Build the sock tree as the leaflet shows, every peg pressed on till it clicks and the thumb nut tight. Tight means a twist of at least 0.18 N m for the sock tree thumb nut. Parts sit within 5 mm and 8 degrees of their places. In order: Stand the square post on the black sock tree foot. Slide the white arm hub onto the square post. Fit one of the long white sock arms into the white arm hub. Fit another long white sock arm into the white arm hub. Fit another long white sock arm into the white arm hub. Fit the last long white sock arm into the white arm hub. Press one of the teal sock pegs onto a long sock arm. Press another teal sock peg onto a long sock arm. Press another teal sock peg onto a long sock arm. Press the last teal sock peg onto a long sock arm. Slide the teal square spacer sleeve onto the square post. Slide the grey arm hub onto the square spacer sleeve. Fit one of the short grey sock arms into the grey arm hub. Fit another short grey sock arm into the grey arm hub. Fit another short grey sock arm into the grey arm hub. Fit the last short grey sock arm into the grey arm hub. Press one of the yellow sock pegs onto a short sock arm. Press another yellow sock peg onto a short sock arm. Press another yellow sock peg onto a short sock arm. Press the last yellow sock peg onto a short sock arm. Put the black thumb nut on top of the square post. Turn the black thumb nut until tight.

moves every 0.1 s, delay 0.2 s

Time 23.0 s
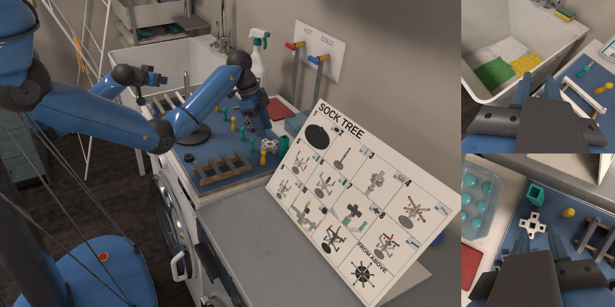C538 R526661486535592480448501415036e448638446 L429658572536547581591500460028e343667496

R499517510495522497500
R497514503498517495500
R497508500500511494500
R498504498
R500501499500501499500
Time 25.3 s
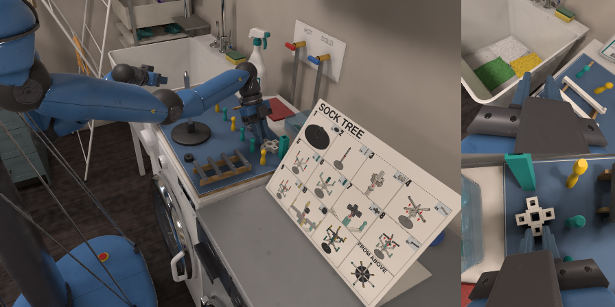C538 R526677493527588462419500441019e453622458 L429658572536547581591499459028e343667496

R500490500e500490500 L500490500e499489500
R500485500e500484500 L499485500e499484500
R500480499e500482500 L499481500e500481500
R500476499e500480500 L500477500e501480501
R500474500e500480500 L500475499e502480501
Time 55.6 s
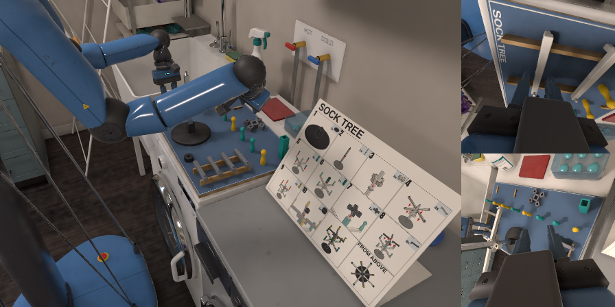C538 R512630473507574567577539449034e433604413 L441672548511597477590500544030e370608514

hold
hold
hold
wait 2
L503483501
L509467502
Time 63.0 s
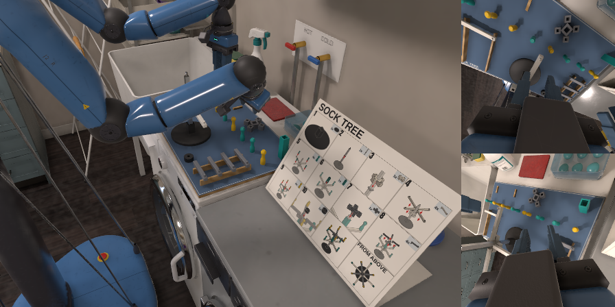C538 R512630473507574567577539449034e433604413 L491627520497600500565502424030e414584508

L491512528505531506500
L488514529505530507500
L484515528504530508500
L481516527504530509500
L478519528504530510500
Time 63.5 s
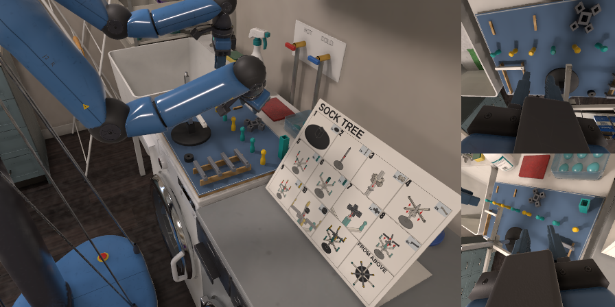C538 R512630473507574567577539449034e433604413 L487633536491599513511514402030e414583512

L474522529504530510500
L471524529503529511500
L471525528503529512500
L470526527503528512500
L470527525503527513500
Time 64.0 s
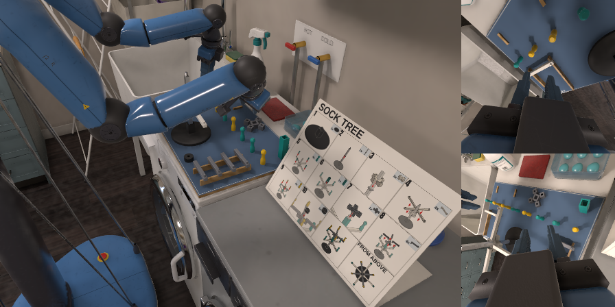C538 R512630473507574567577539449034e433604413 L474644552484595527453516413030e406590515

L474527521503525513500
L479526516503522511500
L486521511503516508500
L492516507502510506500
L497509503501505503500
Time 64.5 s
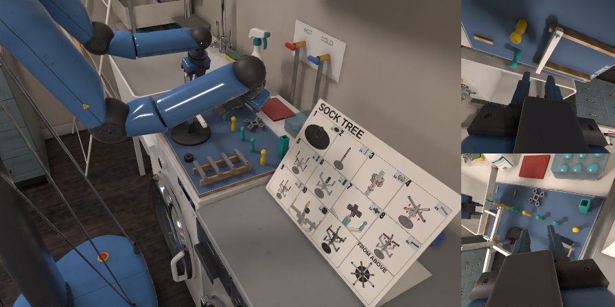C538 R512630473507574567577539449034e433604413 L459659565479589541415504448030e397597515

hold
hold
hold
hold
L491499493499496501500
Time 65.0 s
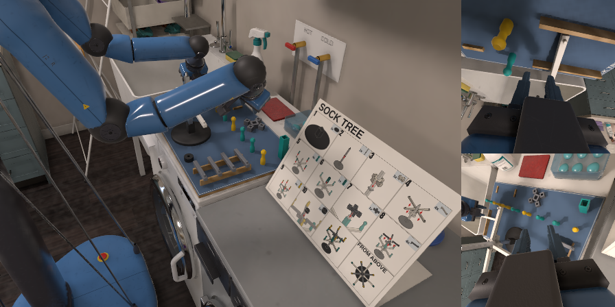C538 R512630473507574567577539449034e433604413 L457664567478587545410500456030e396598515

L484498486498492503500
L485500486500491501500
L489502490502493498500
L494501495
L498500498
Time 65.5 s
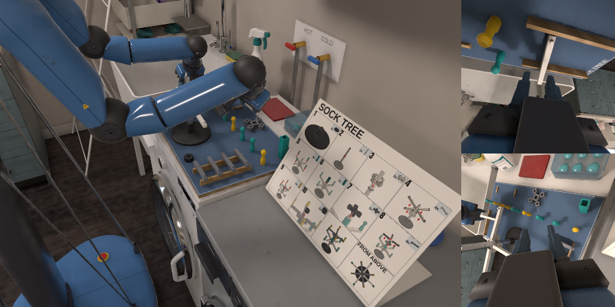C538 R512630473507574567577539449034e433604413 L452663562473587542415498448030e393599513

hold
hold
R487498513494494499500 L488500515500495500500
R474496528488487498500 L473500530500490500500
R467495541485484498500 L462500539500488500500
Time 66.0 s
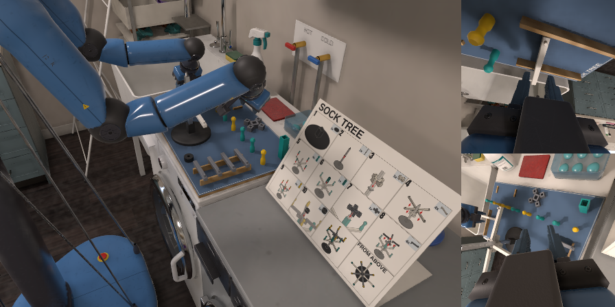C538 R512630473507574567577539449034e433604413 L451664561473587542416500446030e391600512

R465496548483482497497 L456500543500486500500
R465496549483479497507 L455500543500485500500
R467496547484478497500 L458499542500485500500
R468496546485476497500 L462499538500486500500
R467495547485475497500 L467499533500488500500
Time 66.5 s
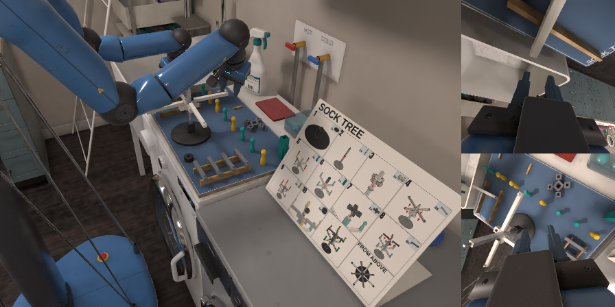C538 R495628495494590543592522467034e436600427 L431664581464587534431500427030e384602520

R467493548486474496500 L474499526501491500500
R467492549488474496500 L482499518501494501500
R466490548490475495500 L491500509500497501500
R466489545491477495500
R469491541493479495500 L500499500
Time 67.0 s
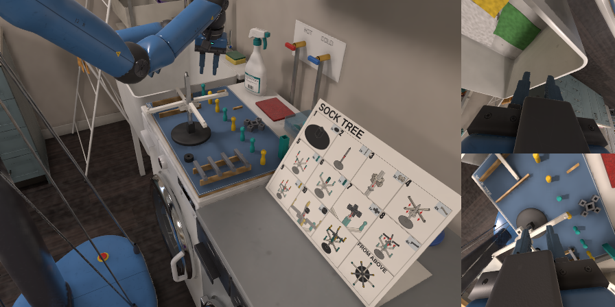C538 R477625521487598512599512510031e437586453 L414664598458587526448500415030e381601528

R473494535495480495500
R479499525496483495500 L500499499
R487501516498487496500
R494501508500493498500
hold
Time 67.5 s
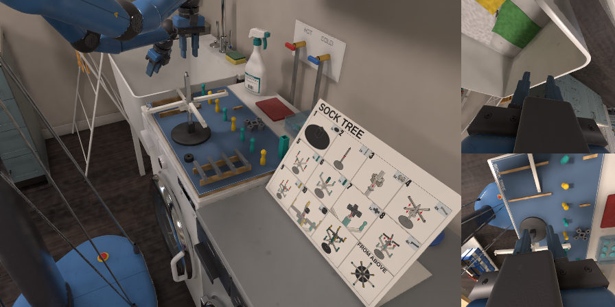C538 R461622542496600494588507547031e430569473 L413664599457587526448500414030e381600529

R501500500500500500500
hold
hold
hold
R499500499
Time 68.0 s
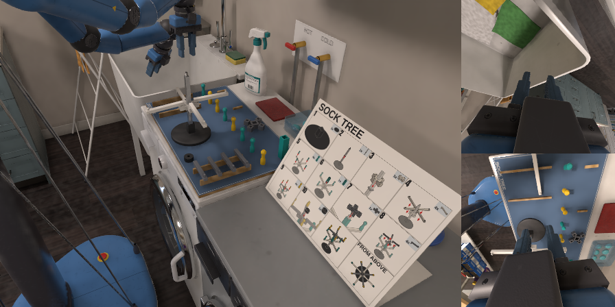C538 R460622544498600493585505552031e429566475 L414664598457587526448500414030e381600529

B500503500
B500513500
B500524500
B499530500
B499528500
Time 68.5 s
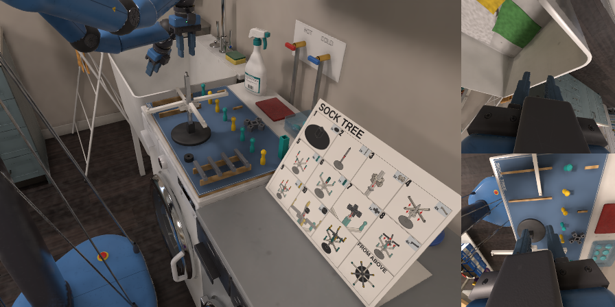C538 R459622545498600494585505552031e428567477 L413663600457586526448500414030e380600531

B500520500
hold
L504496494501500500500
hold
hold
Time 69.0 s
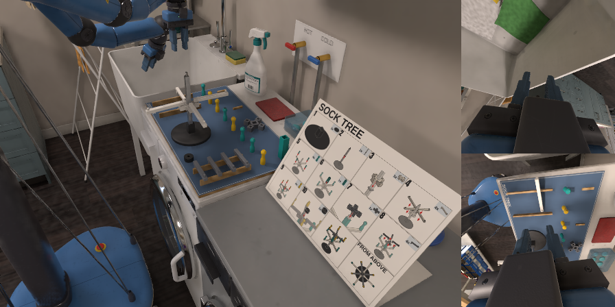C538 R451623559498600493585505552031e422567488 L406665613458587525448499414030e375600542

hold
hold
hold
hold
hold
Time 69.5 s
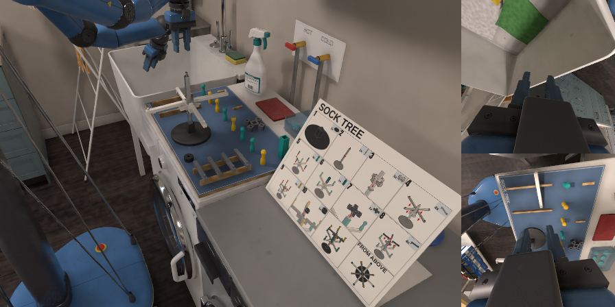C538 R454622556498600494585505552031e423567487 L408663610457587526448500415030e375600541

hold
R501500497 L501499498
R499504500e500504500 L500504500e500504500
R498510502e500510500 L499511502e500511500
R499516502e500516500 L499517502e500517500
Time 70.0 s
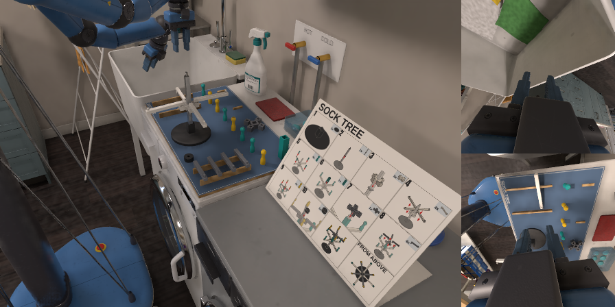C538 R454622556498600494585505552031e423567487 L408664610457587526448500414030e375600541

R500520501e500519500 L499520501e500520500
R501524500e500520500 L500524499e500520500
R501525499e500520500 L501525498e501520500
R500522499e500521500 L501521499e500520500
R499519499e500521500 L500519500e500521500
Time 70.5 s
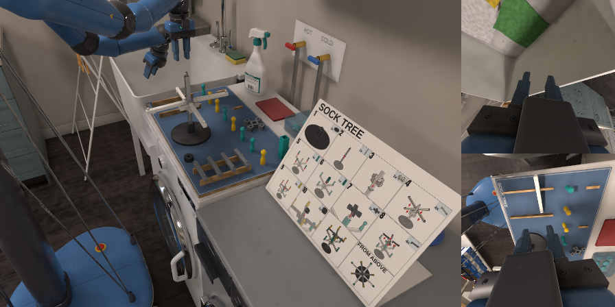C538 R453632557498600493585505552031e423576487 L407674611457587526448500414030e375609541

R499519500e500521500 L499520500e500521500
R499520500e500520500 L499520500e500521500
R500520500e500520500 L499520500e500520500
R500519499e500520500 L500518500e500520500
R500519499e500520500 L500518499e500520500
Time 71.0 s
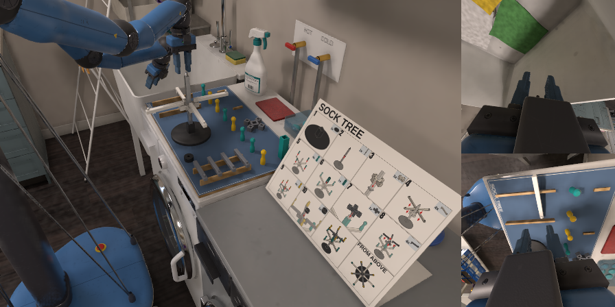C538 R453644557498600493585505552031e423587487 L407686611457587526448500414030e375620541

R500519500e500519500 L500519499e500520500
R500519500e500519500 L500519500e500520500
R500519500e500520500 L500519500e500520500
R500520500e500520500 L500520500e500520500
R500519500e500520500 L500520500e500520500
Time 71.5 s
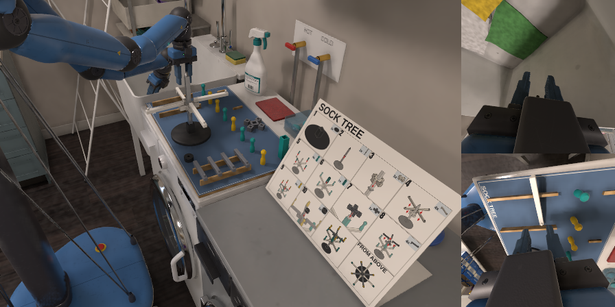C538 R453655556498600494585505552031e423598487 L407697611457587526448500414030e375632541

R500518500e500520500 L500519500e500520500
R500516500e500520500 L500516500e499520500
R500511500e500518500 L500511500e499518499
R500505500
hold
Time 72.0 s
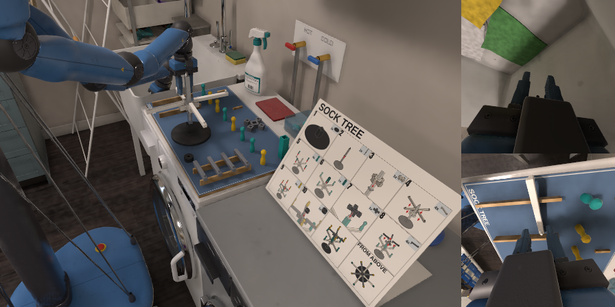C538 R453666557498600494585505552031e423609487 L407707611457587526448500414030e375643541

R499500499
L499501499
hold
hold
R501506501501500500500
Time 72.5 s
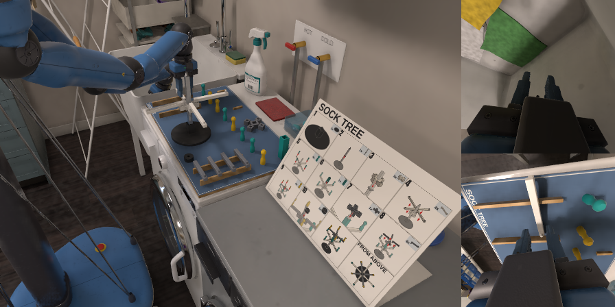C538 R453667556498600494585505552031e423612487 L407708611457587526448500414030e375645541

R502515501502500499500
R502519500
R501518500
R500514501
R500511500501500500470
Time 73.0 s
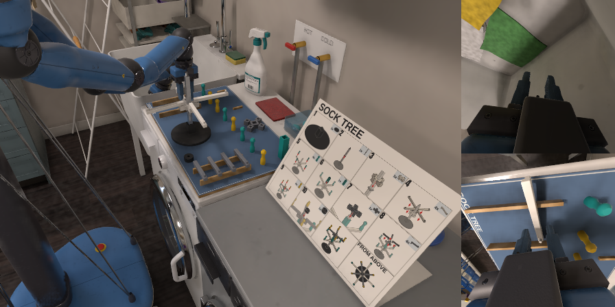C538 R454672557498600495585504552031e423613486 L407708611457587526448500414030e375645541

R499506500
hold
hold
R500500499
hold
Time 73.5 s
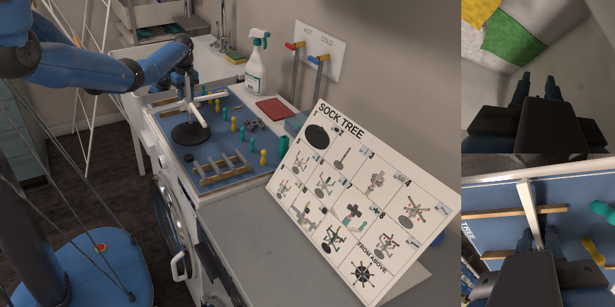C538 R454677557498600496585503552020e423613486 L407709611457587526448500414030e375645541

hold
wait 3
R499501501
hold
hold
hold
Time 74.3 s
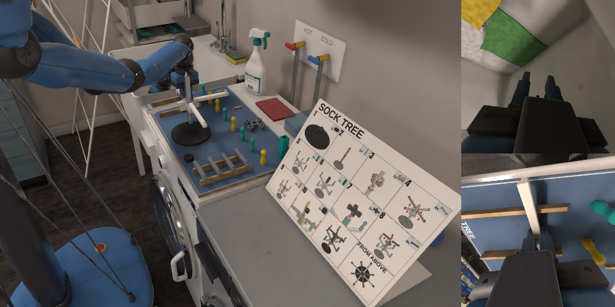C538 R454677557498600496585503552011e423613486 L407708611457587526448500414030e375645541

R499500500
R499497500e499496501 L500496500e500496500
R499491500e500489501 L500490500e500491500
R500484500e500483501 L500484500e500485500
R500479500e500481500 L500480500e500481500
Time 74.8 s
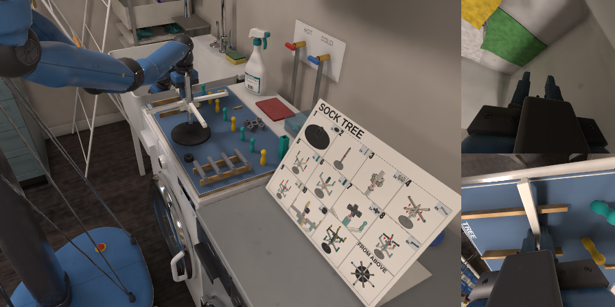C538 R453677557498600496585504552011e423612486 L407707611457587526448500414030e375645541

R500475500e500480500 L500475500e500480500
R500474499e500481500 L500474500e499480499
R500478500e500480500 L499478499e500480500
R500481500e500479500 L499480499e500480500
R500480500e500479500 L500480500e500479500
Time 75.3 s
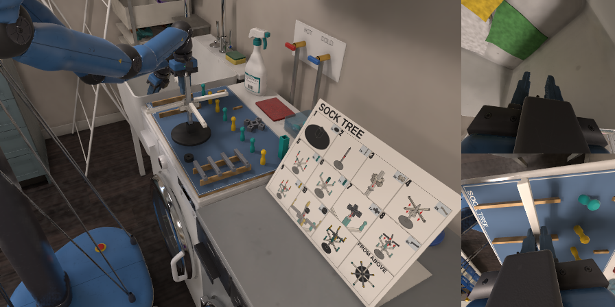C538 R453664557499600496585503552011e423602486 L407695611458587526448500414030e375635541

R500479500e500480500 L500480500e500479500
R499479499e500480500 L500479500e500480500
R499479499e500480500 L500479500e500480500
R500479500e500479500 L500479500e500480500
R500480500e500479500 L500480500e500480500
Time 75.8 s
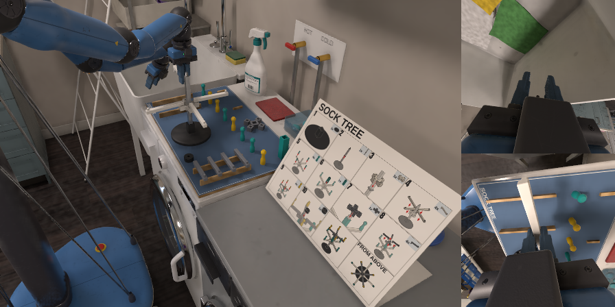C538 R453653557498600496585504552011e423591486 L407683611457587526448500414030e375623541

R500481500e500480500 L500481500e500480500
R500480500e500480500 L500480500e500480500
R500480500e500480500 L500480500e500480500
R500480499e500480500 L500480499e500480500
R500481499e500480500 L500481499e500480500
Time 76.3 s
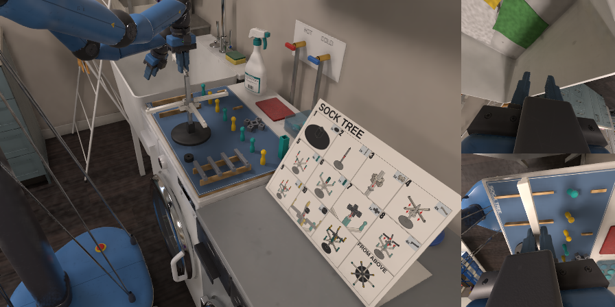C538 R453641557498600496585503552011e423580486 L407672611457587526448500414030e375612541

R500483500e500479500 L499483500e500480500
R499487500e500481501 L499488500e501481501
R499493500 L500494500
hold
hold
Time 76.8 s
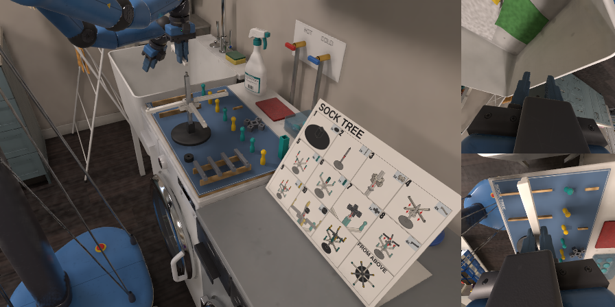C538 R453633557499600496585503552011e423568486 L407664611457587526448500414030e375601541

hold
hold
R500499499500502500500
R501497494500510500500
R501495490501518501500
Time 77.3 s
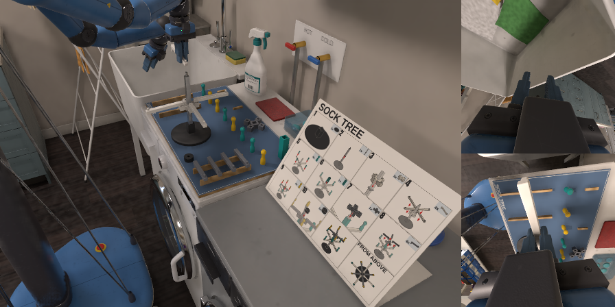C538 R453633557498600496585504552011e423568486 L407664611457587526448500414030e375601541

R501495487502525503500
R501496486501530503500
R501498485500531503500
R501498486500531503500
R501499488500532503500
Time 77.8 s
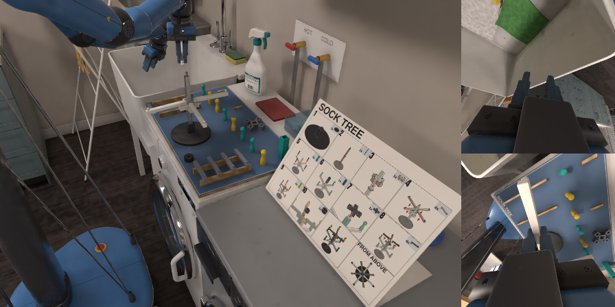C538 R454631551494600499599506511011e423576480 L407664611457587526448500414030e375601541

R501501489500532504500
R500502490500532504500
R499502491500532504500
R499502491500531504500
R500502492499531504500
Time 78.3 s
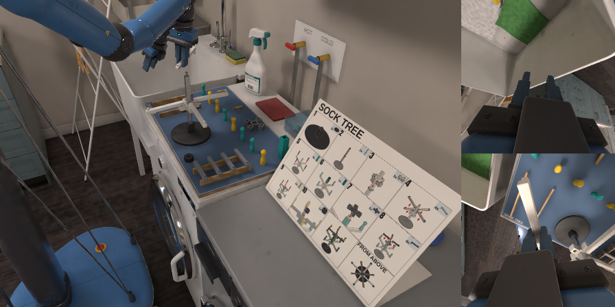C538 R454631545489599505587512452011e423583473 L407664611457587526448500414030e375601541

R499502493499532504500
R498502492499532505500
R499502492499531505500
R499502492498531505500
R498501492498531505500
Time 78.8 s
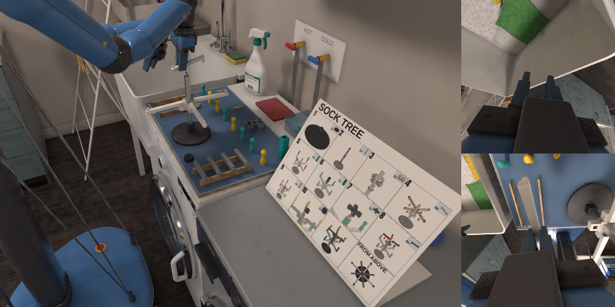C538 R454633540485598512542517411011e422589467 L407664611457587526448500414030e375601541

R498501491499531506500
R499501490499531506500
R500501489499531506500
R499501488499532506500
R499501488499532507500
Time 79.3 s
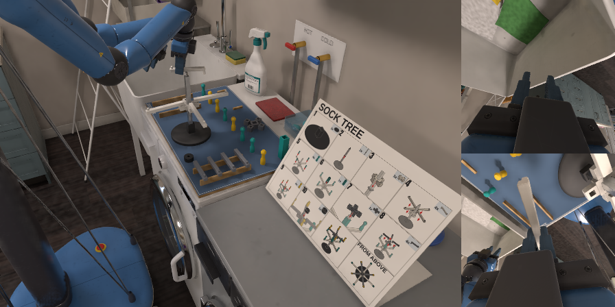C538 R453633535484597518483515403011e421594460 L407664611457587526448500414030e375601541

R499502488498531507500
R499502489498530507500
R499502490499529507500
R499502492500528507500
R499502494500523506500
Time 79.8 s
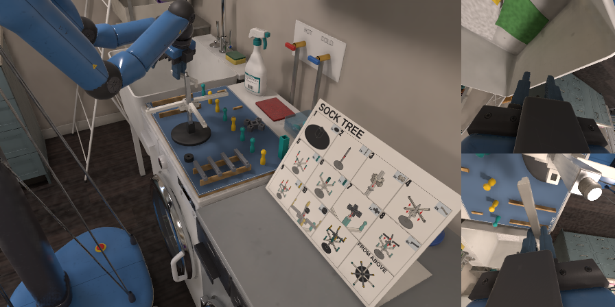C538 R453634529485596525429507430011e418599452 L407664611457587526448500414030e375601541

R499503497499517504500
R499507499499510502500
R497510499
R496509499
R496506499
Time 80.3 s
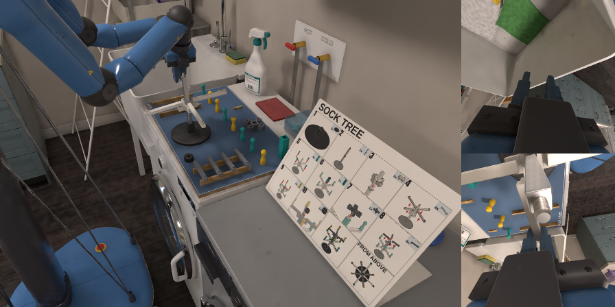C538 R453637528487595529411501455011e416602448 L408664611457587526448500414030e375601541

R496504498
R496502498
hold
hold
R496504498499502501500
R495506498498502500500
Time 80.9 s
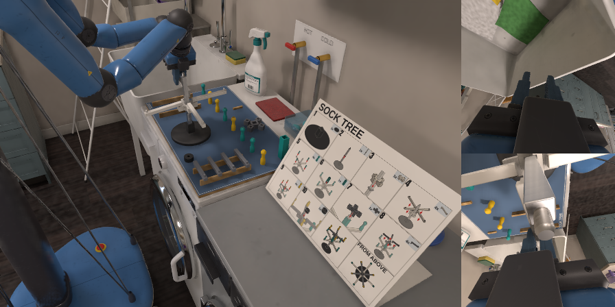C538 R453639528487595529411501455011e415602447 L408664611457587526448500414030e375601541

R494506498498502499500
R494506498
R495506498
R495507498499502501500
R496508498
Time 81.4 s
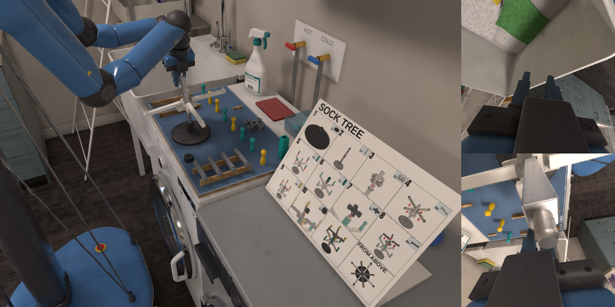C538 R453641528489596527410502455011e414603447 L408664611457587526448500414030e375601541

R496509498
R497510498499502501500
R497512498498502501500
R496512499497502501500
R496511499497502501500
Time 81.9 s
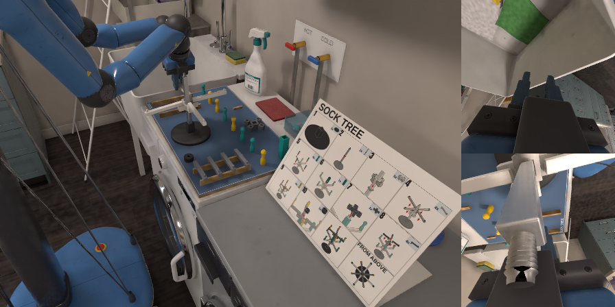C538 R453644528490596526410502456013e414603447 L408664611457587526448500414030e375601541

hold
R496504498
hold
R496503498
L500498497501501500500
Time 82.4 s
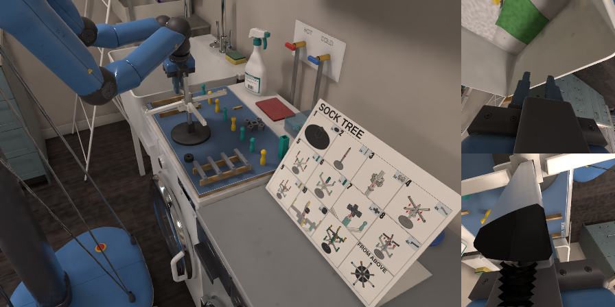C538 R453647528490597522410501456013e415602449 L408664611457587526448500414030e375601541

L503496485503507499500
L507493470506514497500
L511489459510522496500
L514486454512527496500
L516486454512529496500
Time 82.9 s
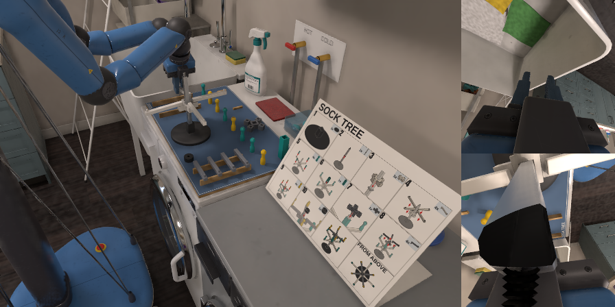C538 R453647528490597522410501456013e415602449 L410662602465586538436507424030e370605533

L518488456512530496500
L518490459513531496500
L517490462513531496500
L515490464512530496500
L513491465512530496500
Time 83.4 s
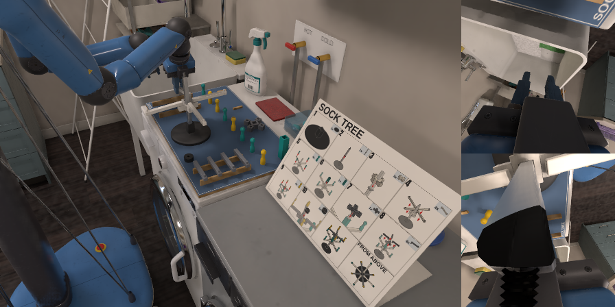C538 R453647528490597522410501456013e415602449 L420655578501574567407526474030e347612512

L513492467512531496500
L512493468512531497500
L511494467512531496500
L511496466512531496500
L511498465512531495500
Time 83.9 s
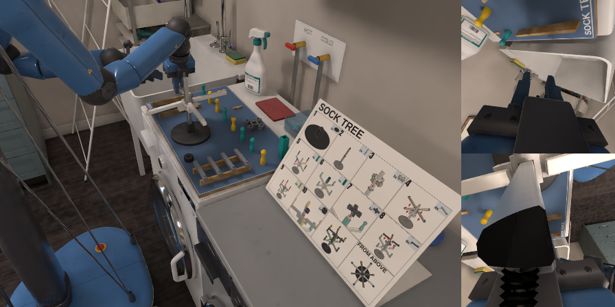C538 R453647528490597522410501456013e415602449 L428651560546557568411531534030e324609508

L511499462512531495500
L511501459512531495500
L511503458511531494500
L509504462509526495500
L508504468507521496500
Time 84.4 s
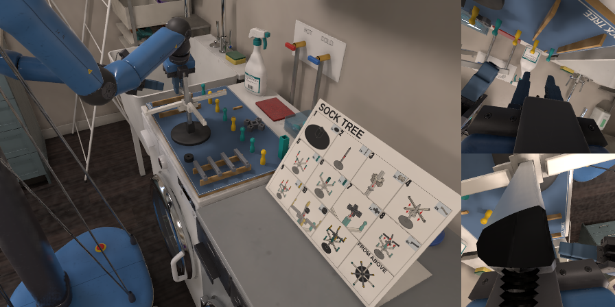C538 R453647528490597522410501456013e415602449 L434650540583538541448523582030e310605508

L507505470506519496500
L506503476505516496500
L504503480504512497500
L503504482503510498500
L503503483503510498500
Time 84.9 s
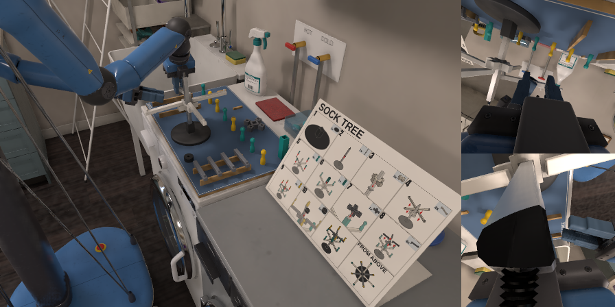C538 R453647528490597522410501456013e415602449 L439652525595528513482514597030e310605507

L504502484503509498500
L503503485502509498500
L503503484502509498500
L506505476504513497500
L509506464506519495500
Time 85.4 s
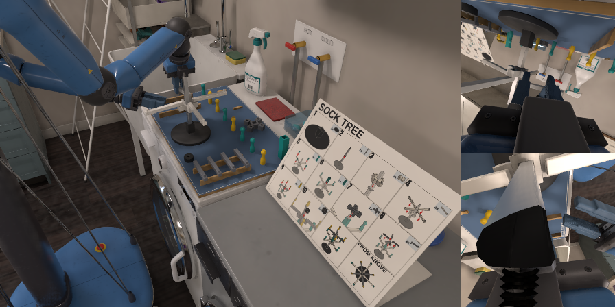C538 R453647528490597522410501456013e415602449 L441654516597524498500510600030e312606507

L509507465505519495500
L507506473503514496500
L504503483502508498500
hold
hold
